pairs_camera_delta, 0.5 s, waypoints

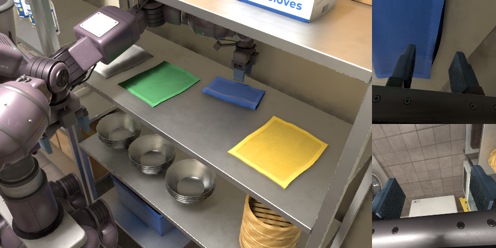R -292 27 876, 0 76 65, 69 -47 55, 94. L 204 -181 1308, 0 77 64, 53 -54 65, 50. Camera 1817, 0 -76 -65

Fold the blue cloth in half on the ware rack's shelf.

R: position x=+0 y=+0 z=+0 | L: position x=-85 y=-50 z=-49 rotation rx=-0.1 ry=+0.1 rz=-0.3 grip=+30
